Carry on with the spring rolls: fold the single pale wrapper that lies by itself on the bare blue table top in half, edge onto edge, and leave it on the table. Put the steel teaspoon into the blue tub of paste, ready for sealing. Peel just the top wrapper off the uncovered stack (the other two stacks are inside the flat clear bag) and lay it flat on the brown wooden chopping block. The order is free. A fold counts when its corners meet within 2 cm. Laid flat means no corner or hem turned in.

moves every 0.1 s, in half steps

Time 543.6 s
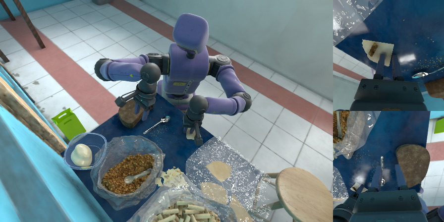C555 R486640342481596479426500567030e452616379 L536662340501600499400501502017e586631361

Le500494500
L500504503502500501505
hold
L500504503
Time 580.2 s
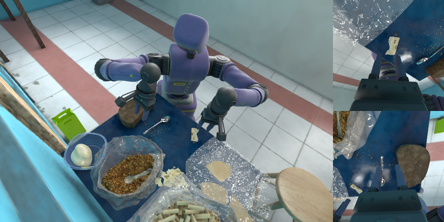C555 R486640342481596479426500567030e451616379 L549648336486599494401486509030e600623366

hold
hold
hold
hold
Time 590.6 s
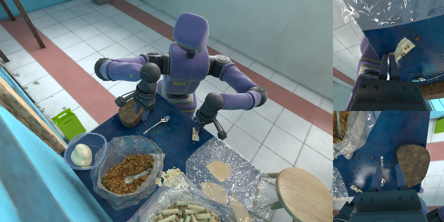C555 R486640342481596479426500567030e451616379 L548662343495600498408495462004e601627366

hold
hold
hold
hold
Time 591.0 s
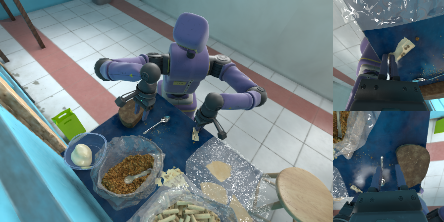C555 R486640342481596479426500567030e451616379 L548662343495600498408495462004e601627366

hold
hold
hold
hold
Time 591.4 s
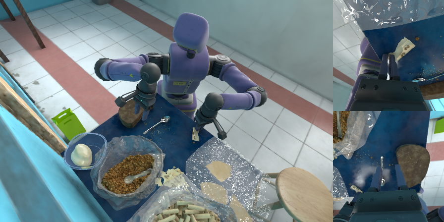C555 R486640342481596479426500567030e451616379 L548662343495600498408495462004e601627366

hold
hold
hold
hold
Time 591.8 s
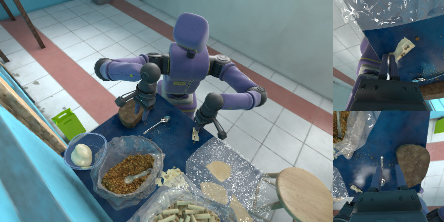C555 R486640342481596479426500567030e451616379 L548662343495600498408495462004e601627366

hold
hold
hold
hold
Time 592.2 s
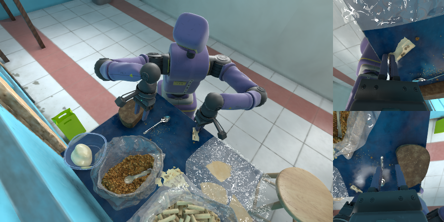C555 R486640342481596479426500567030e451616379 L548662343495600498408495462004e601627366

hold
hold
hold
hold
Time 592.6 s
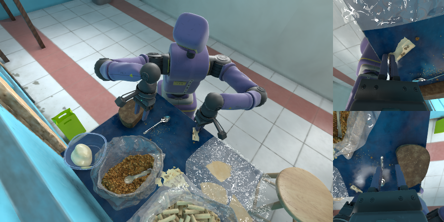C555 R486640342481596479426500567030e451616379 L548662343495600498408495462004e601627366

hold
hold
hold
hold
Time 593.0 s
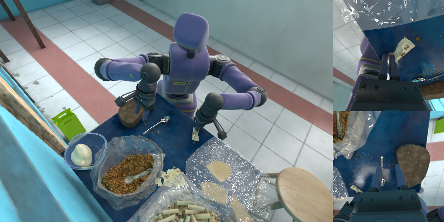C555 R486640342481596479426500567030e451616379 L548662343495600498408495462004e601627366

hold
hold
hold
hold
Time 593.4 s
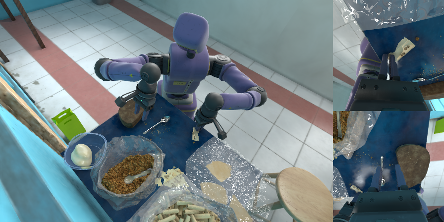C555 R486640342481596479426500567030e451616379 L548662343495600498408495462004e601627366

hold
hold
hold
hold
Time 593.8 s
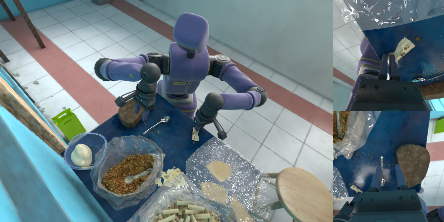C555 R486640342481596479426500567030e451616379 L548662343495600498408495462004e601627366

hold
hold
hold
hold
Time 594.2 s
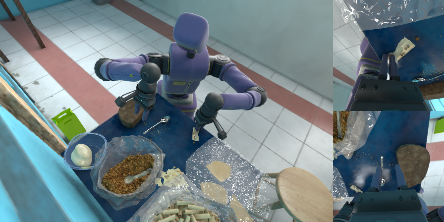C555 R486640342481596479426500567030e451616379 L548662343495600498408495462004e601627366

hold
L502502501500502500495
hold
hold
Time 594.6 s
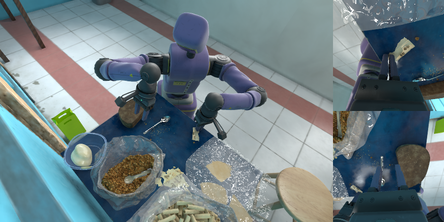C555 R486640342481596479426500567030e451616379 L548662343495600498407494463001e601627366

L502502504
hold
hold
hold
